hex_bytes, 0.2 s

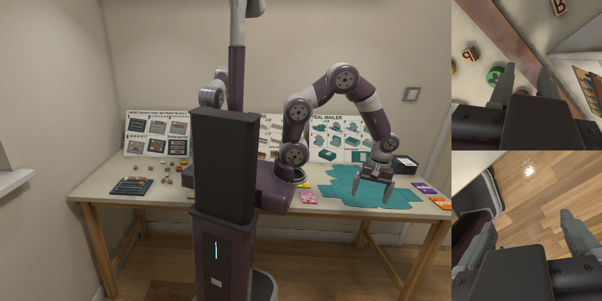R 550 528 765, 0 100 0, 90 1 -44, 94. L 46 607 1303, -5 100 7, 80 0 60, 35. Base. Camera 674, 0 41 91, 100 -1 0

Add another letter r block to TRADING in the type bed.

8008008008008008000009B57D981B79985DB9BA05800800800
